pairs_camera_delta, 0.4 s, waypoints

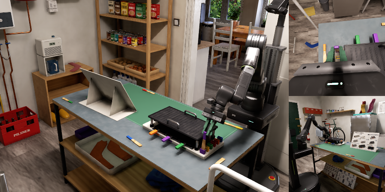R 312 186 1381, -44 90 -7, -70 -29 65, 15. Base. Camera 875, 1 -92 -40

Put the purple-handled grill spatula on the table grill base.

rotation rx=+0.5 ry=+0.0 rz=+0.1 grip=+13 | base forward=+0 left=+0 turn_left=+0.0
